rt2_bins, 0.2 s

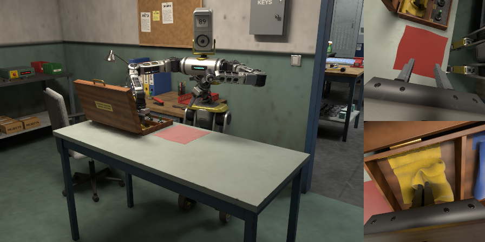R 452 -242 24, 1 3 -100, -16 -99 -3, 3. L 418 115 206, -8 -53 -85, -99 14 0, 49. Base. Camera 2037 950 680, -83 -47 -30, -49 87 -1

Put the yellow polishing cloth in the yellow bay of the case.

0 129 130 128 128 128 128 230 128 128 128 128 128 128 142 128 128 128
